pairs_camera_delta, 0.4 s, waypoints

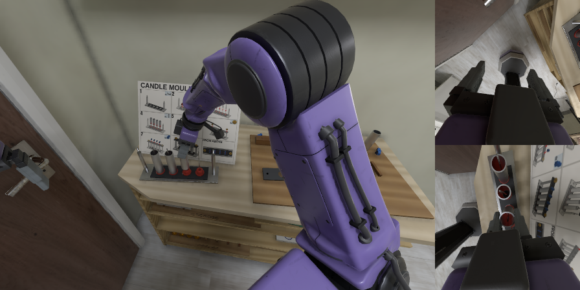R -119 20 626, -34 67 66, 5 -69 73, 29. L -412 99 362, 0 73 69, 83 -38 41, 94. Base. Head -34 43. Camera 1426, 0 -73 -69

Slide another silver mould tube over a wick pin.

R: position x=+0 y=+4 z=+3 rotation rx=+0.1 ry=+0.0 rz=+0.0 grip=-28 | L: position x=+0 y=+1 z=-1 | base forward=+0 left=+0 turn_left=+0.0
